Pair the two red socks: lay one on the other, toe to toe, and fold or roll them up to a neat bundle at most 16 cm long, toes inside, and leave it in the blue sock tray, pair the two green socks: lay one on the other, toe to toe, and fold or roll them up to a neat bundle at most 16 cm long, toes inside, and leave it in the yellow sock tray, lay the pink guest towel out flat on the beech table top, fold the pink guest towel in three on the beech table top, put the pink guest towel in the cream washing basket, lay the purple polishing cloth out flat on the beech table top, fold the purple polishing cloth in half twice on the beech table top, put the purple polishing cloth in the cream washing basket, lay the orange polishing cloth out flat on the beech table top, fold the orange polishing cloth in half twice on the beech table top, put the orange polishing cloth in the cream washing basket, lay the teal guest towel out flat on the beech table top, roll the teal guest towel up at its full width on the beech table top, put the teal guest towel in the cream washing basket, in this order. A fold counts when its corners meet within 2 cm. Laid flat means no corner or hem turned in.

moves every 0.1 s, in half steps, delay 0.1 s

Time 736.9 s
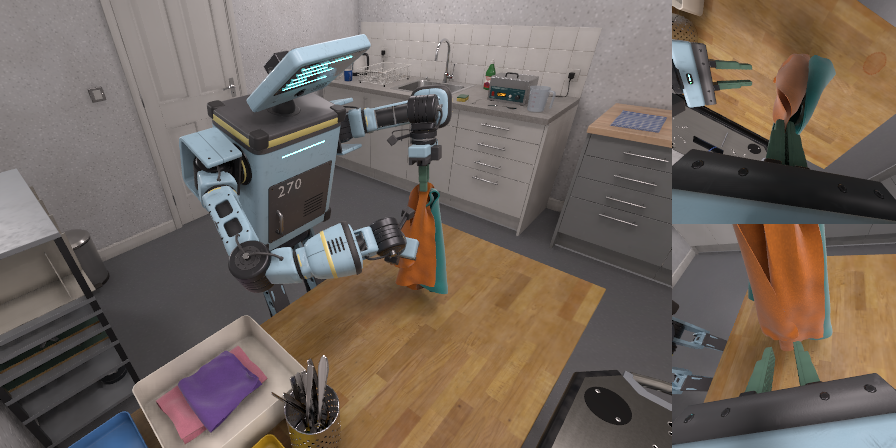C532 R540655452530571563591500458027e449629411 L559619475506598480550514585001e582584556

hold
hold
hold
hold
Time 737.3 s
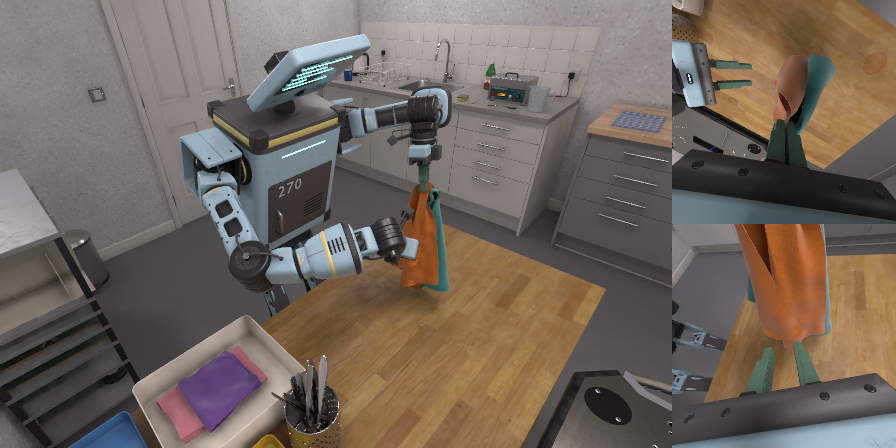C532 R540655452530571563591500458027e449629411 L559619475506598480550514585001e582584556

hold
hold
hold
R500498500
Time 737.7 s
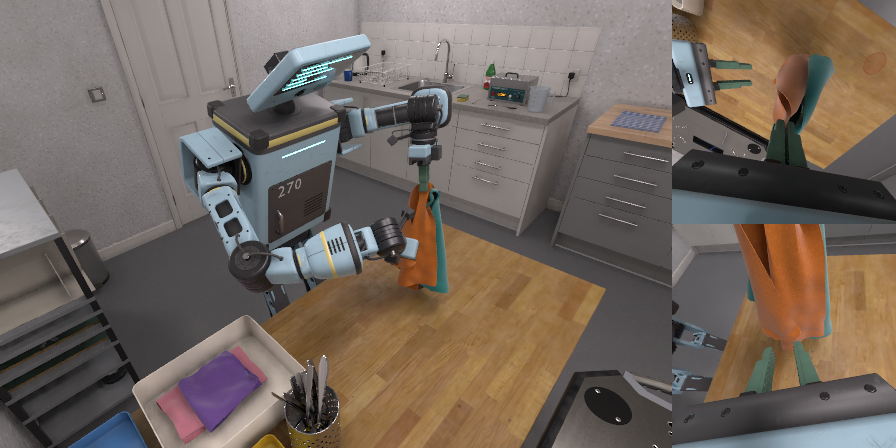C532 R540655452530571563591500458027e449629411 L559619475506598480550514585001e582584556

hold
hold
hold
hold
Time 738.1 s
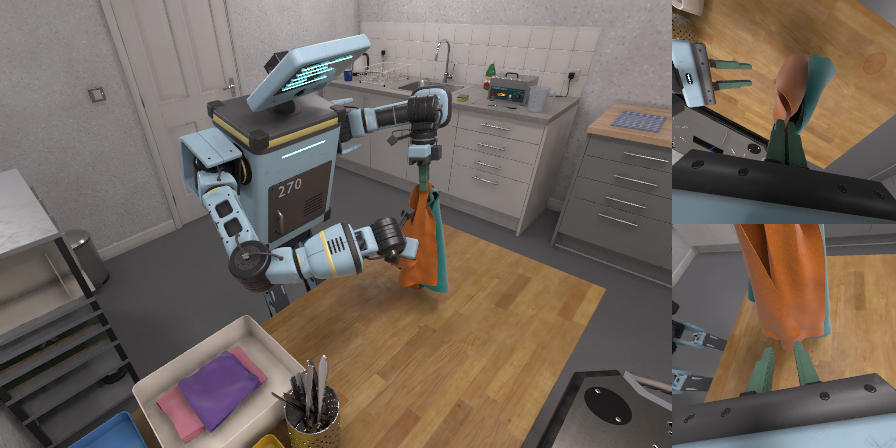C532 R540655452530571563591500458027e449629411 L559619475506598480550514585001e582584556

hold
hold
hold
hold
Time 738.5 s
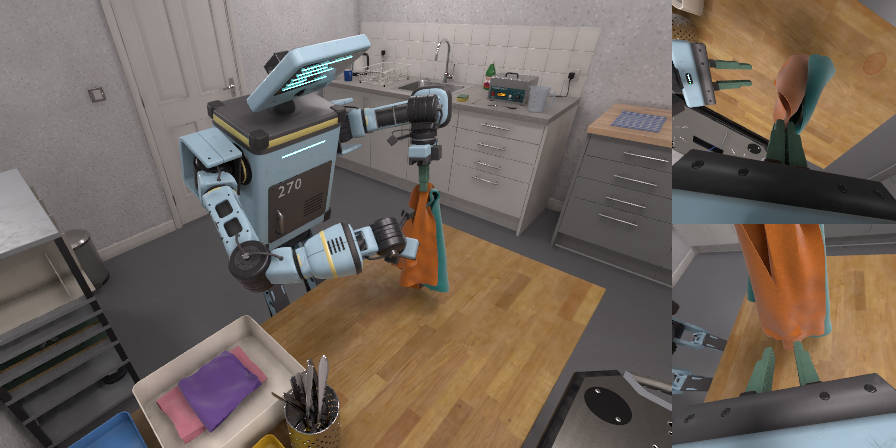C532 R540655452530571563591500458027e449629411 L559619475506598480550514585001e582584556

hold
hold
hold
hold
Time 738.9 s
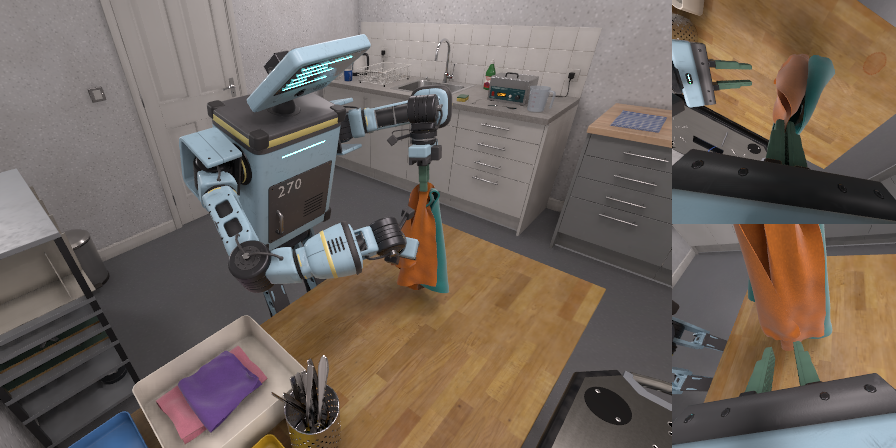C532 R540655452530571563591500458027e449629411 L559619475506598480550514585001e582584556

hold
R500502500505498503500 L500498500499508497500
R502506501509498508500 L500500500500516496500
R504508500513498510500 L502500501502520497500
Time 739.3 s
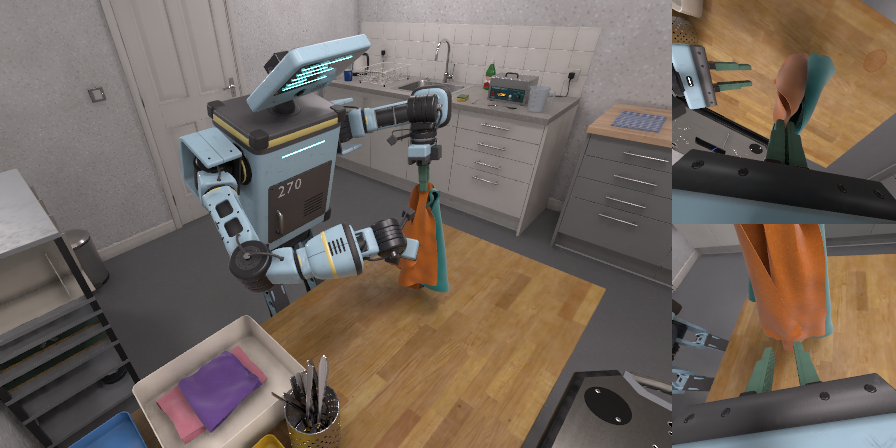C532 R540655452528570565591502458027e449629411 L559619475506598480553514583001e582584556

R504508500513498510500 L501500503502522497500
R503508502513498510500 L499500502500522496500
R503510502510498510500 L500500500501520494500
R503512502510498510500 L500500500503520495500
